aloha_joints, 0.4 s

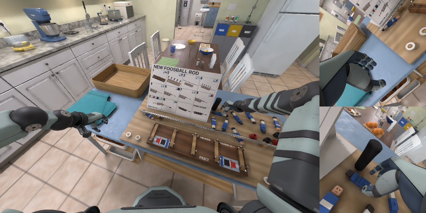R joints 129 28 -19 86 -17 -3 -1, 583 -425 873, 9 24 -97, 93 -36 0, 21, tips 13 16 105, 12 62 105, 5 37 62, -8 34 55. L joints 158 70 25 128 47 3 -59, 438 288 939, -1 0 -100, -94 35 1, 38, tips 12 -14 104, 18 -65 105, 3 -65 105, -10 -65 102. Torso joints 680. Base. Camera 133 -2 1412, 68 -2 -74, -2 -100 0
[2.762, 1.218, 0.430, 2.239, 0.826, 0.051, -1.027, 0.47, 0.012, -0.014, 0.104, 0.018, -0.065, 0.105, 0.003, -0.065, 0.105, -0.010, -0.065, 0.102, 2.256, 0.484, -0.324, 1.508, -0.303, -0.047, -0.023, 0.26, 0.013, 0.016, 0.105, 0.012, 0.062, 0.105, 0.005, 0.037, 0.062, -0.008, 0.034, 0.055, 0.680, 0.000, 0.000, 0.000]

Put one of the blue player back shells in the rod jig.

[2.761, 1.217, 0.430, 2.239, 0.825, 0.050, -1.026, 0.48, 0.012, -0.014, 0.105, 0.018, -0.065, 0.105, 0.003, -0.065, 0.105, -0.010, -0.065, 0.102, 2.208, 0.494, -0.308, 1.491, -0.310, -0.022, -0.028, 0.26, 0.013, 0.017, 0.105, 0.012, 0.062, 0.105, 0.005, 0.036, 0.062, -0.009, 0.034, 0.056, 0.680, 0.000, 0.000, 0.000]
